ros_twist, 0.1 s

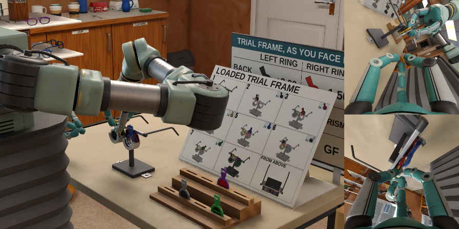R 415 -11 144, 5 47 -88, -100 3 -4, 11, tips 0 -15 147, 11 7 146, -11 7 146. L 372 123 104, 15 -98 -11, 3 -10 99, 11, tips 0 14 147, 12 -7 146, -12 -7 146. Base. Camera -440 -1166 633, 64 70 -31, 74 -68 0

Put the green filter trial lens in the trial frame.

right_twist: {linear: {x: -0.001, y: 0.000, z: 0.032}, angular: {x: 0.00, y: 0.00, z: 0.00}}
right_gripper: {position: 0.013}
right_thumb: {thumb_x: 0.000, thumb_y: 0.000, thumb_z: 0.000}
right_index: {index_x: 0.000, index_y: 0.000, index_z: 0.000}
right_middle: {middle_x: 0.000, middle_y: 0.000, middle_z: 0.000}
left_twist: {linear: {x: 0.000, y: 0.000, z: 0.000}, angular: {x: 0.00, y: 0.00, z: 0.00}}
left_gripper: {position: 0.012}
left_thumb: {thumb_x: 0.000, thumb_y: 0.000, thumb_z: 0.000}
left_index: {index_x: 0.000, index_y: 0.000, index_z: 0.000}
left_middle: {middle_x: 0.000, middle_y: 0.000, middle_z: 0.000}
cmd_vel: {linear: {x: 0.000, y: 0.000}, angular: {z: 0.00}}
